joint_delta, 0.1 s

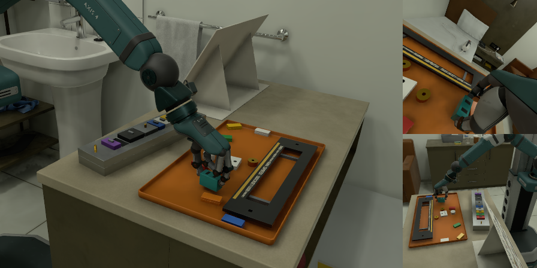R joints 88 49 78 15 12, 109 -703 42, 13 -1 -99, -13 -99 0, 25, tips 15 18 124, 16 72 125, 6 44 64. Torso joints 559. Base. Camera -537 -1017 475, 80 43 -43, 50 -87 6

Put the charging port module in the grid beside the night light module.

R500485498517500485t502521495i502479494m500501498 B500500500
